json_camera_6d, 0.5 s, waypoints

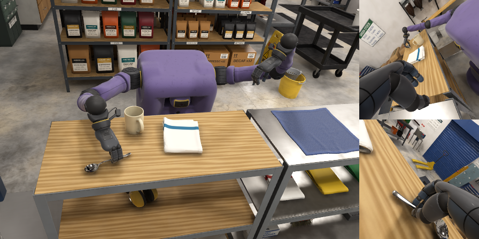R -240 139 1007, -7 83 56, 56 50 -67, 4, tips 17 31 106, 26 50 106, 7 50 106. L 371 -182 1263, -8 80 59, 84 -27 48, 32, tips 17 -16 106, 26 -64 107, 7 -64 107. Camera 1743, 8 -81 -59
{"right": {"position": [-0.240, 0.139, 1.007], "rotation": [0.829, -0.264, 0.493, 0.555, 0.497, -0.667], "gripper": 0.004, "thumb": [0.017, 0.031, 0.106], "index": [0.026, 0.050, 0.106], "middle": [0.007, 0.050, 0.106]}, "left": {"position": [0.371, -0.182, 1.263], "rotation": [-0.542, -0.531, 0.651, 0.836, -0.265, 0.480], "gripper": 0.032, "thumb": [0.017, -0.016, 0.106], "index": [0.026, -0.064, 0.107], "middle": [0.007, -0.064, 0.107]}}

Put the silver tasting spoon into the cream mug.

{"right": {"position": [-0.242, 0.080, 1.005], "rotation": [0.800, -0.599, 0.039, 0.434, 0.532, -0.727], "gripper": 0.000, "thumb": [0.018, 0.040, 0.103], "index": [0.026, 0.044, 0.104], "middle": [0.007, 0.047, 0.105]}, "left": {"position": [0.371, -0.182, 1.263], "rotation": [-0.542, -0.531, 0.651, 0.836, -0.264, 0.480], "gripper": 0.032, "thumb": [0.017, -0.016, 0.106], "index": [0.026, -0.064, 0.106], "middle": [0.007, -0.064, 0.107]}}
